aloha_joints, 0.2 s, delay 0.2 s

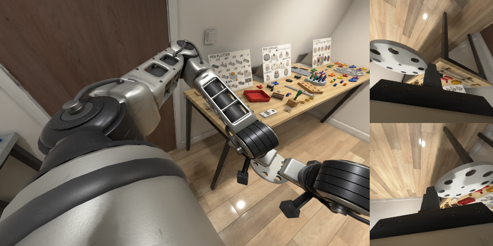R joints 99 11 -112 110 -125 67 -84, 447 35 904, 54 14 -83, -26 96 0, 0. L joints 98 42 -115 133 -131 85 -66, 407 169 904, 53 16 -83, -28 96 1, 0. Torso joints 393. Base. Head 58 42. Camera 84 71 1272, 39 63 -67, 85 -53 0
[1.707, 0.735, -2.001, 2.323, -2.294, 1.478, -1.150, 0.00, 1.731, 0.197, -1.961, 1.912, -2.183, 1.166, -1.474, 0.00, 0.393, 0.000, 0.000, 0.000, 1.014, 0.732]

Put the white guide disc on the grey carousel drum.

[1.707, 0.734, -1.999, 2.322, -2.296, 1.473, -1.151, 0.00, 1.730, 0.197, -1.959, 1.914, -2.184, 1.160, -1.474, 0.00, 0.393, 0.018, 0.000, -0.006, 1.013, 0.732]
